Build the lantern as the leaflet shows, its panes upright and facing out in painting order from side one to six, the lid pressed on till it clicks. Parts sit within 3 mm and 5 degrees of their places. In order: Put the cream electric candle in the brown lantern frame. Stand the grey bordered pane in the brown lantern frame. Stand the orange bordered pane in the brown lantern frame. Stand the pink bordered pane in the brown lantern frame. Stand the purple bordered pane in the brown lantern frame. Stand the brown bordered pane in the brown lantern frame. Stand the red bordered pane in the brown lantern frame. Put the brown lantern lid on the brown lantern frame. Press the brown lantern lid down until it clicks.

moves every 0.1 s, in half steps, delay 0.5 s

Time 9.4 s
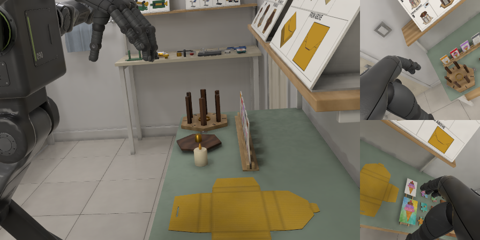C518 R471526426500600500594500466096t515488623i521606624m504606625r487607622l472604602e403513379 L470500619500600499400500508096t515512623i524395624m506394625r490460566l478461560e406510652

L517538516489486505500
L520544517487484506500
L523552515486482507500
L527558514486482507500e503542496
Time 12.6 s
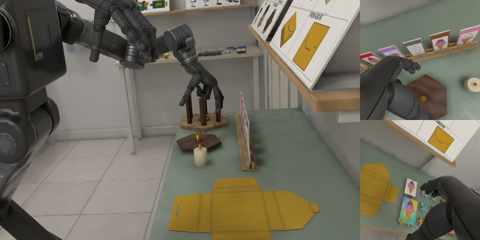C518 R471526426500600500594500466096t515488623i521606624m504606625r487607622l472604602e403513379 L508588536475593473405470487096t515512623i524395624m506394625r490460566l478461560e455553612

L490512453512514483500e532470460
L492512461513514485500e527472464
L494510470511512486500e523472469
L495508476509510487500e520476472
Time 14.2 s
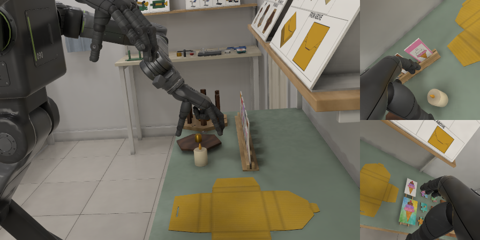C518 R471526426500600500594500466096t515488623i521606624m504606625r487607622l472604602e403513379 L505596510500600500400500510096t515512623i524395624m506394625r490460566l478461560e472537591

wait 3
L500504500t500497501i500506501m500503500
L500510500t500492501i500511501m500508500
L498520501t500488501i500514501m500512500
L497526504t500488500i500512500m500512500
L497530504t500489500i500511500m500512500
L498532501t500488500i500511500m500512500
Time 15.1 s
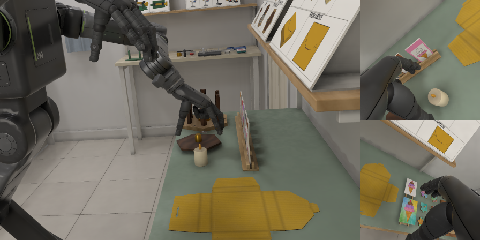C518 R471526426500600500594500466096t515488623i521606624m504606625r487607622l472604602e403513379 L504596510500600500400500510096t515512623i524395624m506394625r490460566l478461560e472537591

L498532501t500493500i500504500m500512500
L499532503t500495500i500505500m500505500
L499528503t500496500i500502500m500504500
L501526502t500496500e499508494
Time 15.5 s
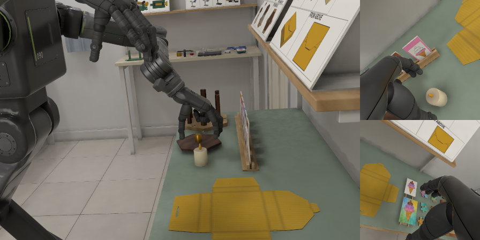C518 R471526426500600500594500466096t515488623i521606624m504606625r487607622l472604602e403513379 L504600510499600500400499510075t515499624i524411626m506407625r490460566l478461560e471540591

L498520501t500492499i500503499m500505499l501500499
L500512500t500499500i500501500m500501500l501500500
L498506501t500499500
Lt500502500i500499500
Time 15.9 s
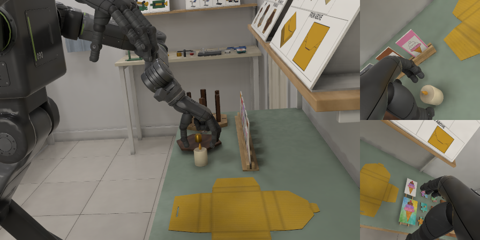C518 R471526426500600500594500466096t515488623i521606624m504606625r487607622l472604602e403513379 L504606510499600500400500510056t515490624i524419626m506419625r490460566l478461560e470543590

hold
hold
Lt500495500i500505500m500505500
hold
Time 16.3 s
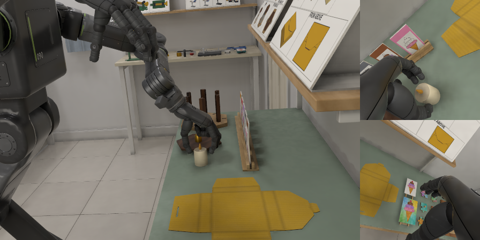C518 R471526426500600500594500466096t515488623i521606624m504606625r487607622l472604602e403513379 L504610510499600500400499510048t515485624i524422625m506422625r490460566l479461559e470544590

Li500505500m500505500
Lt500496500i500504500m500505500
Lt500496500i500504500m500505500
Li500504500m500505500
Lt500497500i500504500m500505500
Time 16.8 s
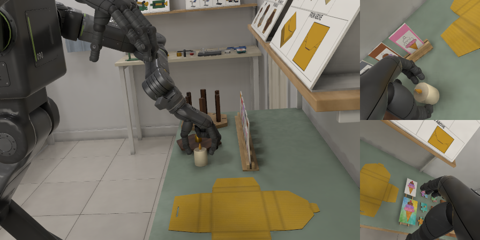C518 R471526426500600500594500466096t515488623i521606624m504606625r487607622l472604602e403513379 L504611510500600500400500510043t515483624i524425625m506425625r490460566l479461559e470544590

Lt500501500i500504500m501500500
Li500505500
Lt500496500i500501500m500503499
Lt501488498i499502499m499506498r500499498l500499498
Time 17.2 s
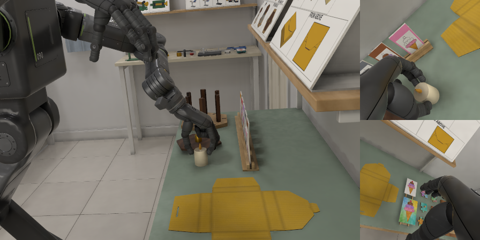C518 R471526426500600500594500466096t515488623i521606624m504606625r487607622l472604602e403513379 L504611510500600500400500510034t515479624i524430625m506430626r490460566l479461559e470544590

Lr500500497l500500497
Lt501488498i499504499m500506498
Lt500488498i499505499r500500497l501500498
Li500506499m500507498r500500497l501499498
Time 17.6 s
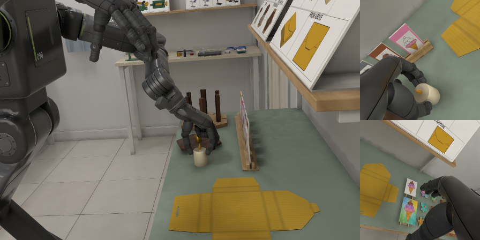C518 R471526426500600500594500466096t515488623i521606624m504606625r487607622l472604602e403513379 L505611510500600500400500510034t515481624i524433626m507431625r490460566l479461559e470544590

Lt500487498l501499498
Lm500508498r500500497l500500498
L499496503t500486497i499506499l500500498
L499482503r500500497l500500498
L500464504r500499498l500499498
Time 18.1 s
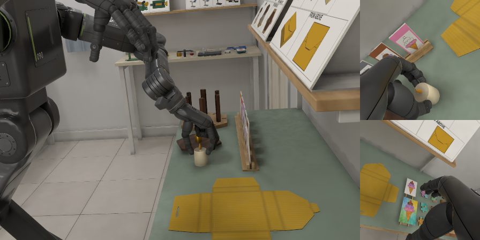C518 R471526426500600500594500466096t515488623i521606624m504606625r487607622l472604602e403513379 L504611510500600500400500510031t516478624i523432625m506431625r490460562l479461556e470544590

L501444511i499507498
L500434527t500485497m500509497r499499499l500499499
L503438552r499499499l500499499e498460550
L505450573t500484496e489460568
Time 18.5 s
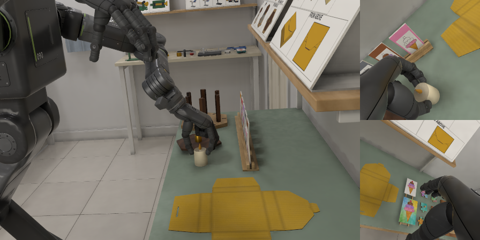C518 R471526426500600500594500466096t515488623i521606624m504606625r487607622l472604602e403513379 L504610510499600500400500510031t515478624i524432625m506431626r491460559l479460553e470544590

L507460586r500499499e479464579
L507462590500502500500r500499499e471468581
L507464590t501483496i499507498e467468578
L506466589m499510497r500499499e462468577
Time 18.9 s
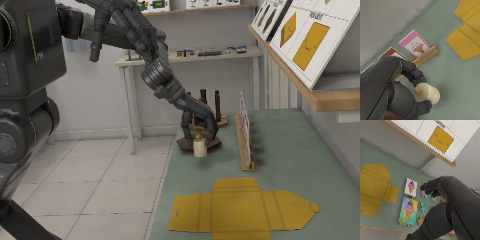C518 R471526426500600500594500466096t515488623i521606624m504606625r487607622l472604602e403513379 L505600513500600500400500510031t515478624i524432625m507432626r490459557l479459552e471538595

L506466589e458468574
L506462589
L507462590500502500500
L507460590
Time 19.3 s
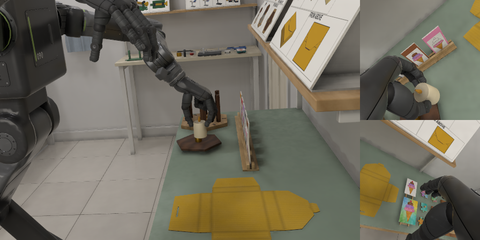C518 R471526426500600500594500466096t515488623i521606624m504606625r487607622l472604602e403513379 L506593528500600500401500510031t515478624i524432625m507431626r490458556l478458551e466532611

L507464590
L506464589
L505466587
L506468589e441472547
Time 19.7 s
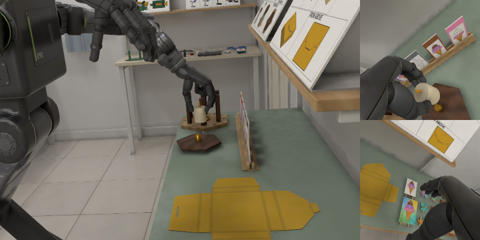C518 R471526426500600500594500466096t515488623i521606624m504606625r487607622l472604602e403513379 L508586545500600500401500511031t515478624i524432625m506432626r490457556l478458551e457526624

L507476590501502502500e441474543
L506482595
L507490597
L510494598
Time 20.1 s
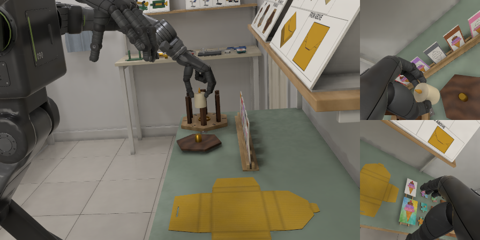C518 R471526426500600500594500466096t515488623i521606624m504606625r487607622l472604602e403513379 L509580562500600500401500511031t515478624i524432625m506432626r490457556l478458551e446521636

L511498595
L510502589
L507522568499502498500
L504546545
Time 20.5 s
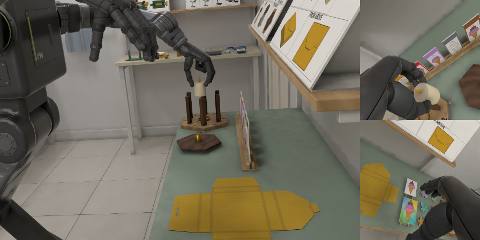C518 R471526426500600500594500466096t515488623i521606624m504606625r487607622l472604602e403513379 L510576579499600500401499512031t515478624i524432625m506432626r490457556l478458551e435517643

L499572521
L499584507
L499590498
L500584500e520518490
